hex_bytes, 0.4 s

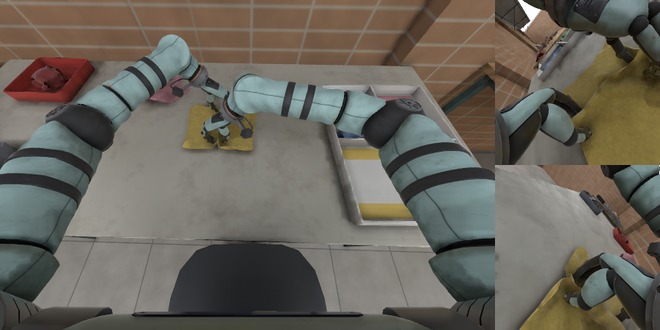R -93 437 316, 0 100 0, -100 0 7, 24, tips 13 24 103, 17 60 104, 3 62 104. L -93 437 447, 0 100 0, -100 0 4, 27, tips 13 -22 103, 18 -60 105, 3 -63 104. Base. Head 0 49. Camera 449, 0 89 46, 100 0 0

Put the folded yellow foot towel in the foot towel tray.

8008008008008008009987F97AA80B7FC8218118007EB80C7FE8038048008008009D87F683980E8007F280280081D80D800800800800800
